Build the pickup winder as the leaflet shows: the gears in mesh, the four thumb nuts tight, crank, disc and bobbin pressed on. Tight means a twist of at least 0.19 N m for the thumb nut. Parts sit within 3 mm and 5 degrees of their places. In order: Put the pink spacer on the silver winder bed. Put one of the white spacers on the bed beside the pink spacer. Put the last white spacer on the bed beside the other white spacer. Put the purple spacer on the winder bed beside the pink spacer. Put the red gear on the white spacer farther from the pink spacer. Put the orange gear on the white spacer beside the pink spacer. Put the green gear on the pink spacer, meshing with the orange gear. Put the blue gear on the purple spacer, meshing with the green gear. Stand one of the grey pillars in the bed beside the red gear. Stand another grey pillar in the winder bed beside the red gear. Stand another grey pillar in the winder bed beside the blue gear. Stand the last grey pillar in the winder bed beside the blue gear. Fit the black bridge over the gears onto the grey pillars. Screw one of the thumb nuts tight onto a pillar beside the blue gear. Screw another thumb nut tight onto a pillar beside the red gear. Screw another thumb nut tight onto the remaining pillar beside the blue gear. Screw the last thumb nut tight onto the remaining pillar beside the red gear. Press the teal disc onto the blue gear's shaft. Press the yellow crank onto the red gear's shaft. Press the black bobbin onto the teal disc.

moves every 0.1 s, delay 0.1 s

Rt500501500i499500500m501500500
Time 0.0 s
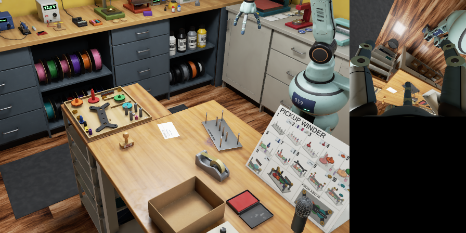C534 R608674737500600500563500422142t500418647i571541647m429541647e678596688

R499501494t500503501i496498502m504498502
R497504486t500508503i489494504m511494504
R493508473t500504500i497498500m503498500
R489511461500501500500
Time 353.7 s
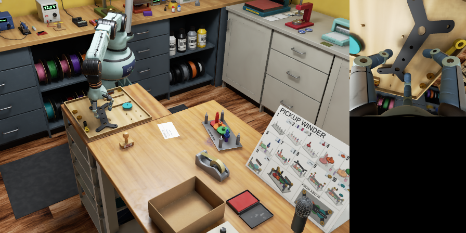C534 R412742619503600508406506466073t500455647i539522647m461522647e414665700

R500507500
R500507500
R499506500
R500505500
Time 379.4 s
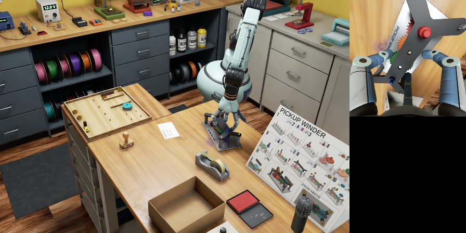C534 R565739587491600500596509527070t500456646i537522646m463522646e595619648

R500495500
R500489500m499500500
R501480500
R501474500
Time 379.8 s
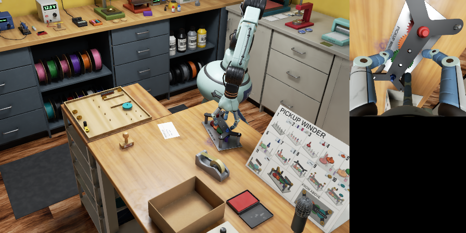C534 R565734587491600500596509527070t500457646i537521646m463522646e595617650

R500471499
R500472498
R500478500
R501485501
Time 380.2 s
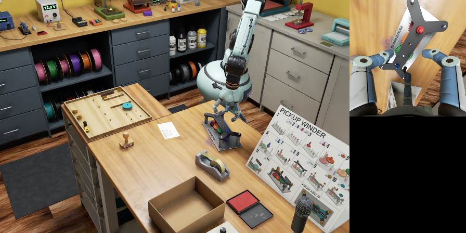C534 R565724587491600500596509527070t500457646i537521646m463522646e596613654

R501492501
hold
hold
hold
R499500498500503500500t500502500i497498500m503498500
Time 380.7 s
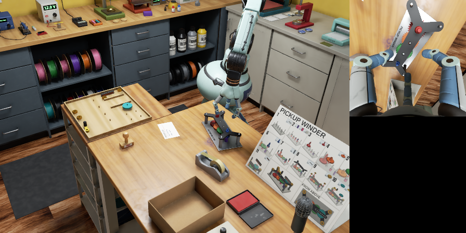C534 R565721587491600500596509527070t500457646i537521646m463522646e597612656

R498500497500507499500t500506499i492496499m508495499
R499501496500511498500t500502500i497499500m502498500
R499501495499515498500t500507499i492495498m508495498
R499501494499516498500t500501500i498499500m502499500
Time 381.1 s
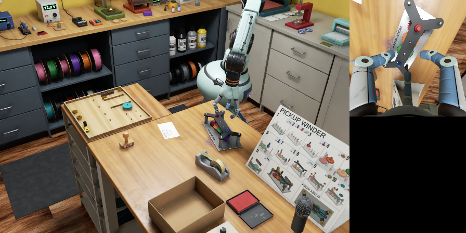C534 R565721586492600501598507518060t500461646i532519646m467519646e596613655

R499501494499517498500t500506500i492495499m508496499
R498501495499517498500t500500501i500500501m500500501
R498500495499517498500t500506499i493496499m506496499
R499501495500516498500t500500501i500500501m500500501
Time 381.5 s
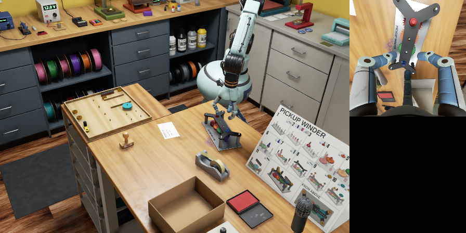C534 R564721583496600501599504490050t500465646i527516646m472516646e594615652

R499501495500516498500t500505499i494497499m506497499
R499501494499517498500t500502501i501501501m500501501
R499500494499517498500t500503499i496498499m504498499
R499500494499517498500t500503501i500500501m500500501
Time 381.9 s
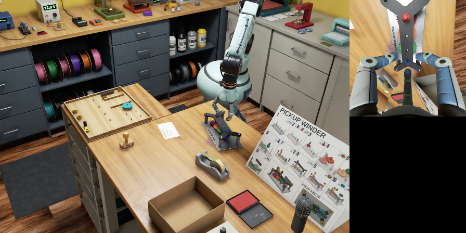C534 R564721581499600501595502468042t500469646i524514645m476514645e593616651

R499501495499516498500t500502500i497498500m503498500
R500503495499516499500t500507498i492495497m508495497
R501505494500516500500t500501500i499499500m500499500
R502505493500516500500t500505499i496497499m504498499
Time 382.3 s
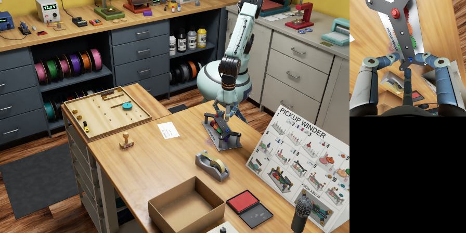C534 R564722579501600500584499445035t500472646i521512645m479512645e592617650

R502505494500516500500t500501501i503502502m498502502
R502505495500516500500t500502500i497499500m503499500
R502505494500516500500t500500501i502501501m499501501
R502506493500516500500t500503499i496497499m504497499
